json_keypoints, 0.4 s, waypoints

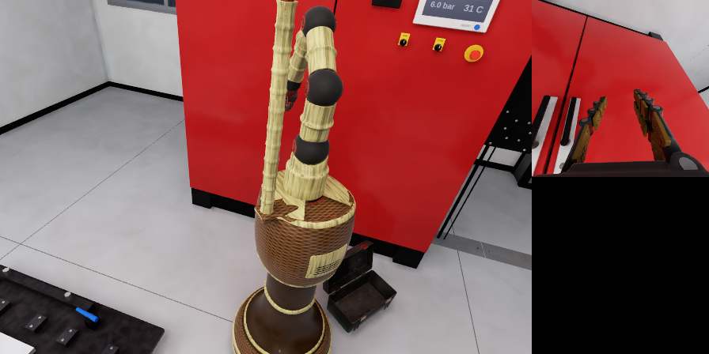R 623 -222 1126, 63 -25 -73, 42 90 6, 55. Camera -766 622 1817, 71 -40 -58, -44 -89 7
{"arm": {"points": [547.1, -192.5, 1214.1, 606.8, -256.5, 1123.8, 638.7, -188.4, 1128.0]}}

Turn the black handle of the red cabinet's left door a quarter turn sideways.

{"arm": {"points": [549.9, -311.3, 1189.4, 597.5, -412.7, 1132.3, 651.0, -359.8, 1132.6]}}
